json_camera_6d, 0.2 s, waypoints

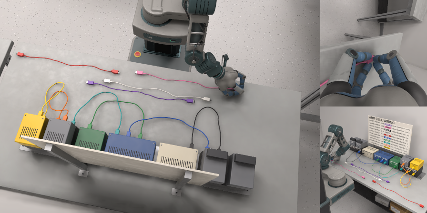R 366 -81 1329, 70 37 61, 35 58 -74, 12, tips 0 -21 156, 10 0 152, 0 10 152, -20 0 156. Base. Camera 1248, 1 -34 -94
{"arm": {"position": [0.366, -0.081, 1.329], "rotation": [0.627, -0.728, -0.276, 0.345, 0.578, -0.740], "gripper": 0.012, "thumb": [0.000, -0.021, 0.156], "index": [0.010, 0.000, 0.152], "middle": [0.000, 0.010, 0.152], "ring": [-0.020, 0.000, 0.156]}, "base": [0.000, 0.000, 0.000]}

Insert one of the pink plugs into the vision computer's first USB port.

{"arm": {"position": [0.366, -0.082, 1.328], "rotation": [0.627, -0.728, -0.276, 0.345, 0.578, -0.740], "gripper": 0.000, "thumb": [0.000, -0.010, 0.152], "index": [0.005, 0.000, 0.149], "middle": [0.000, 0.005, 0.149], "ring": [-0.004, 0.000, 0.148]}, "base": [0.000, 0.000, -0.001]}
